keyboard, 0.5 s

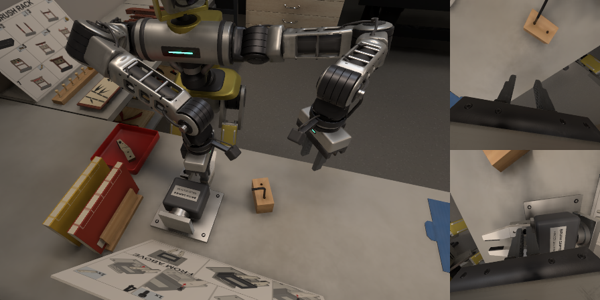R -76 555 374, 0 100 0, -20 0 -98, 8. L 187 486 366, -1 100 0, -38 0 93, 38. Base. Camera 638, -3 77 63, 100 4 0

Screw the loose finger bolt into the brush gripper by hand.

R> f1 q23 z15
